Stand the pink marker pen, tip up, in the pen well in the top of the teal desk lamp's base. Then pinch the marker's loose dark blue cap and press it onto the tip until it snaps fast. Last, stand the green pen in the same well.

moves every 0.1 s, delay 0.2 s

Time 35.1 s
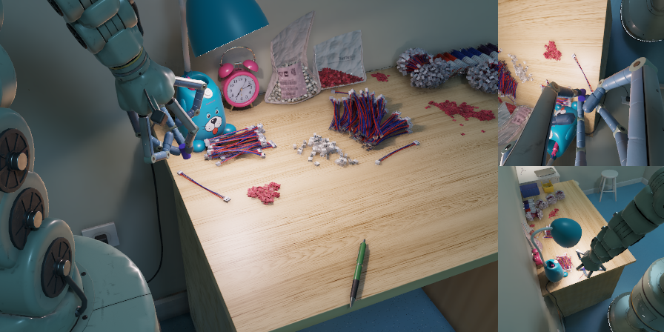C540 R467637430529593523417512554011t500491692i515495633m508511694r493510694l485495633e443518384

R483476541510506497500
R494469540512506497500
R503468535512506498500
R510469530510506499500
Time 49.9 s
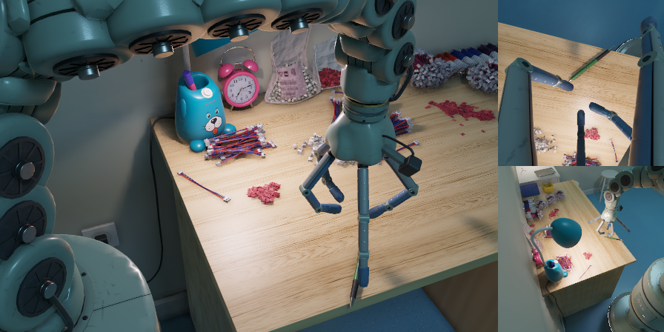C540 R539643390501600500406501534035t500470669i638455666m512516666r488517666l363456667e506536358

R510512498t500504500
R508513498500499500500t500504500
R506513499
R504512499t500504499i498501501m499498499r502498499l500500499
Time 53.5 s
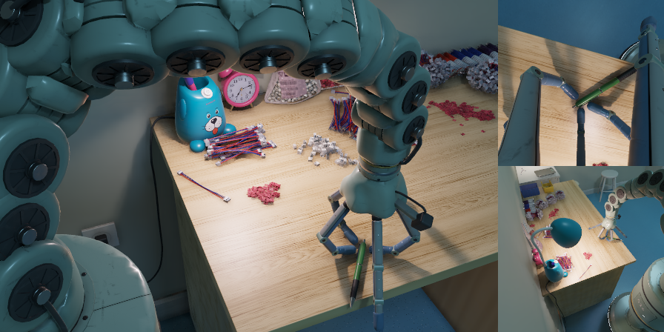C540 R545664388502600504405500531022t500483665i638455666m510514665r490514665l363456667e514550361

hold
R500500500m500500502
Rr500500501
Rt500500501
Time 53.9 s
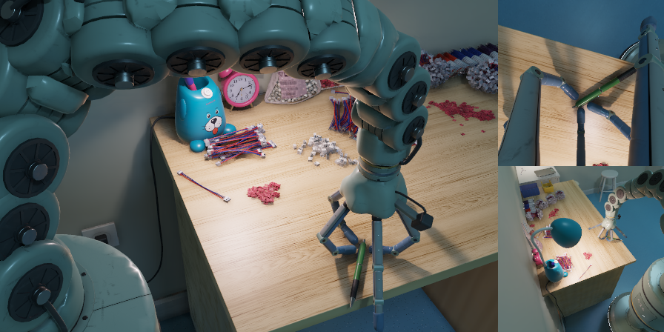C540 R545664388502600504405500531022t500483665i638455666m510514664r490514665l363456667e514550361

hold
hold
Rm501501501
Rt500503500m499498501r502497500l498499498
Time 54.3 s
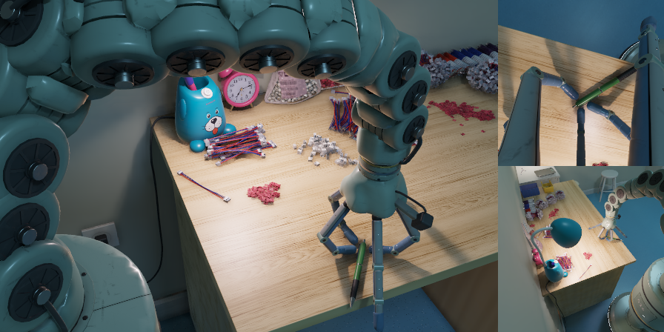C540 R545664388501600504405500531022t500483666i638455666m510513665r490514666l363456667e514550361

Rt500505500m497496501r503496500
Rm497496500r503496500
Rt500503500m497496500r503496500l499500499
Rt500498500m500499500r500499500
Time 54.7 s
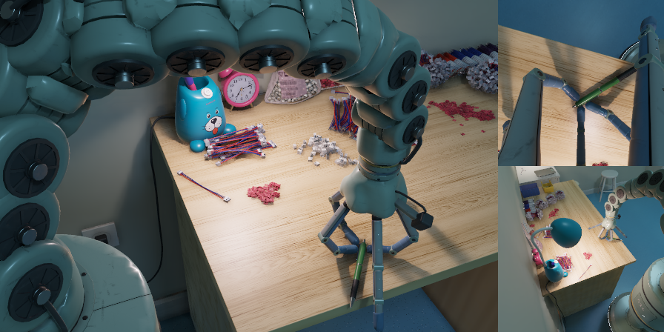C540 R545664388501600504405500531014t500487666i638455666m508511665r492511666l362455666e514550361

Rt500501499i499500501m499498499r501498499l501500500
Rt500504497i495502505m498497498r502497497l503501503
Rt500507496i490503509m496495497r504494496l507502506
Rt500509494i489504509m495492495r506492495l507502506
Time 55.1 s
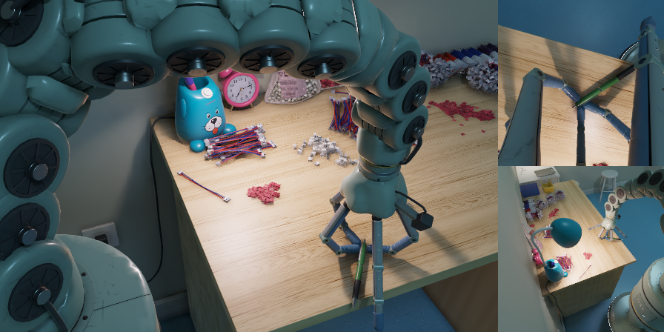C540 R545664388502600504405500531010t500488665i638455666m506508665r494509665l366457670e514550361

Rt500510494i490503508m494492495r506492495l509503507
Rt500510495i492503506l509503507
Ri490503507l509503507
R499500499t500508496r505493496l509503507
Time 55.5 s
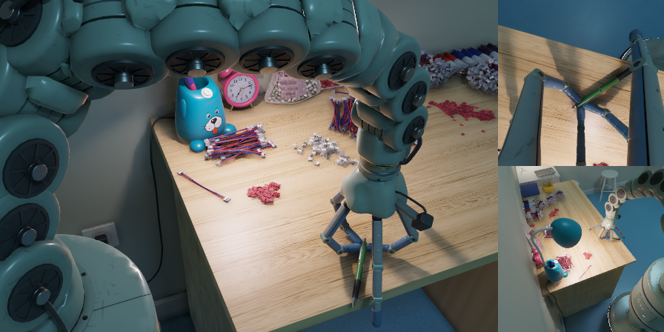C540 R545664388502600504405501531006t500490664i625459677m505507664r495507664l371458674e514550361

R499498500i494502504m495494496l509503507
R499496500498500501500t500507496i496501502
R499494500m496495497r504494497l507502505
R499490500498500501500t500506497i497501501r504495497
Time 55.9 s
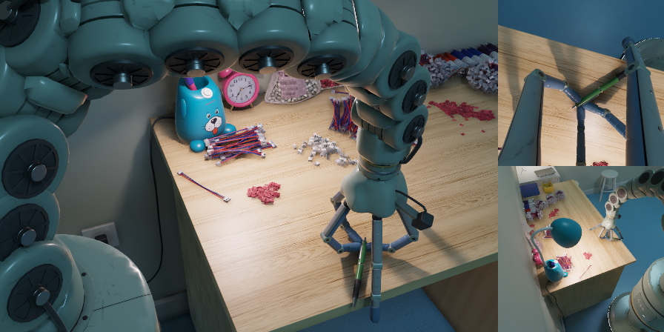C540 R545663388502600505405501531006t500490664i615463684m505507664r495507664l375459677e514549360

R498484500498500501500i496501502m496495497
R496480501498499501500t500505497i495502503m496495497r504495497l502501501
R494478501498499501500i494502503m497496497r503496498l502501501
R492479501498500502500i496501501l503501502
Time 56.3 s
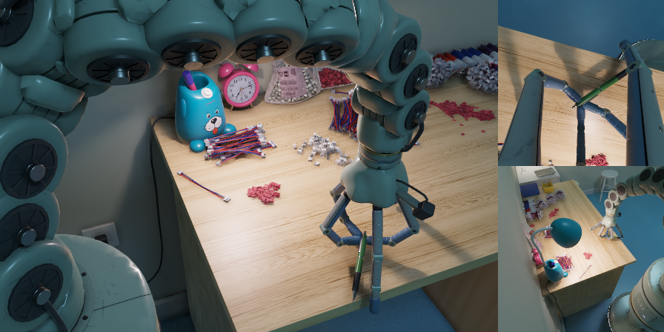C540 R544658388502600503405501532006t500489665i610464686m505507665r495507665l381461682e513546360

R492482501i498501501l505502503
R494488501499500501500t500505497i497501501
R496493501
R498497500l503501501
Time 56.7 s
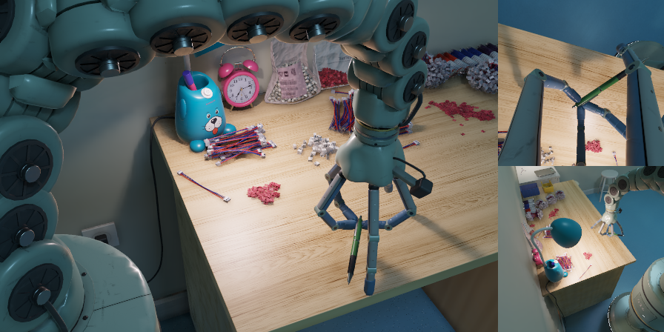C540 R541650389500600501405500531007t500489665i606466688m505507665r495507665l386463685e510540360

R499499500
Rl503501501
Rl505502502
Rl505502502
